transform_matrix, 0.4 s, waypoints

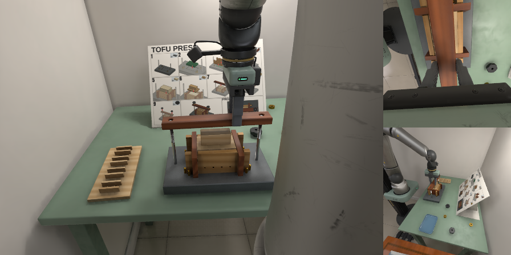R 421 -11 922, 0 0 -100, 100 -2 0, 33. Base. Camera -23 82 1156, 87 2 -50, -1 -100 -6
matrix: 0.016 1.000 0.001 0.421 1.000 -0.016 -0.001 -0.011 -0.001 0.001 -1.000 0.922; gripper: 0.033
base: 0.000 0.000 0.000

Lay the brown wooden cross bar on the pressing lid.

matrix: 0.015 1.000 0.001 0.421 1.000 -0.015 0.000 -0.011 0.000 0.001 -1.000 0.914; gripper: 0.001
